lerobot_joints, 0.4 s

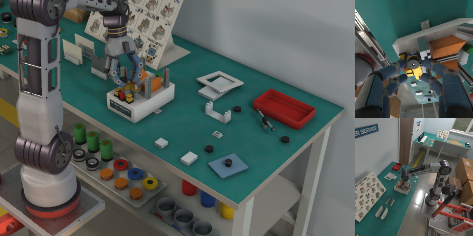R joints -15 3 117 -14 69 38, 690 45 117, -7 -25 -97, 96 -28 0, 32, tips 18 -24 147, 18 24 147, -18 23 147, -18 -23 146. Torso joints 156. Base. Camera -389 -1053 1100, 62 51 -59, 64 -76 2
{"j1.pos": -15.5, "j2.pos": 2.5, "j3.pos": 116.7, "j4.pos": -13.8, "j5.pos": 69.3, "j6.pos": 37.9, "grip.pos": 25, "thumb_x.pos": 18.2, "thumb_y.pos": -23.6, "thumb_z.pos": 146.8, "index_x.pos": 18.4, "index_y.pos": 24.1, "index_z.pos": 146.9, "middle_x.pos": -18.4, "middle_y.pos": 23.2, "middle_z.pos": 146.6, "ring_x.pos": -18.4, "ring_y.pos": -22.8, "ring_z.pos": 146.2, "t1.pos": 155.5, "forward.pos": 0.0, "left.pos": 0.0, "turn_left.pos": 0.0}

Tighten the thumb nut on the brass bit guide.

{"j1.pos": -16.2, "j2.pos": 1.0, "j3.pos": 118.4, "j4.pos": -15.8, "j5.pos": 65.9, "j6.pos": 25.2, "grip.pos": 25, "thumb_x.pos": 18.2, "thumb_y.pos": -24.1, "thumb_z.pos": 146.6, "index_x.pos": 18.4, "index_y.pos": 23.9, "index_z.pos": 147.0, "middle_x.pos": -18.4, "middle_y.pos": 23.3, "middle_z.pos": 146.7, "ring_x.pos": -18.4, "ring_y.pos": -22.6, "ring_z.pos": 146.1, "t1.pos": 155.5, "forward.pos": 0.0, "left.pos": -0.1, "turn_left.pos": 0.0}
